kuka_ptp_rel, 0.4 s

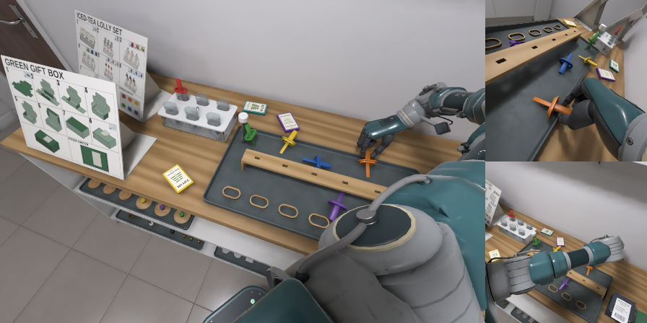R joints 40 94 -89 51 -18 79 67, 233 -630 917, -15 13 -98, 67 74 0, 7, tips 15 29 125, 16 58 127, 6 43 74, -10 41 66, -21 39 59. Torso joints 771. Base. Head -34 54. Camera 110 -47 1482, 48 -33 -81, -57 -82 0

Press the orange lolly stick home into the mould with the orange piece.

PTP_REL {A1 0.60, A2 2.84, A3 1.82, A4 3.58, A5 -1.87, A6 -0.34, A7 1.79}
GRIP(0.0)
SET_thumb({thumb_x -0.3, thumb_y 4.4, thumb_z -0.8})
SET_index({index_x -0.1, index_y -4.0, index_z -0.7})
SET_middle({middle_x 0.0, middle_y 0.0, middle_z -4.7})
SET_ring({ring_x 0.0, ring_y 0.0, ring_z -4.5})
SET_little({little_x 0.7, little_y 0.5, little_z -3.7})
